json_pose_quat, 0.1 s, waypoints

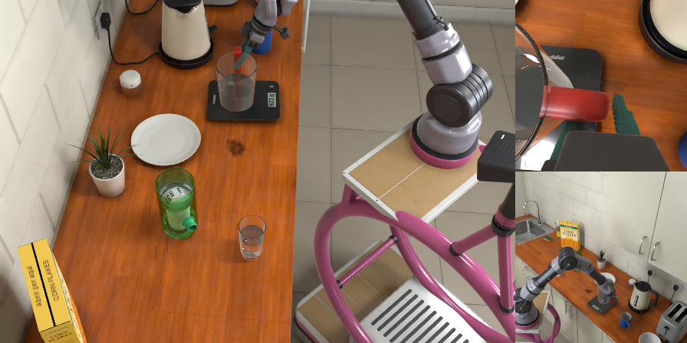R 836 119 93, 26 35 -90, 75 -66 -4, 27. Camera -321 1084 1440, 46 -42 -78, -66 -75 2
{"arm": {"position": [0.836, 0.119, 0.093], "rotation": [0.111, -0.889, -0.397, -0.198], "gripper": 0.027}}

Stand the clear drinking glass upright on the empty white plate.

{"arm": {"position": [0.822, 0.100, 0.140], "rotation": [0.116, -0.888, -0.397, -0.200]}}
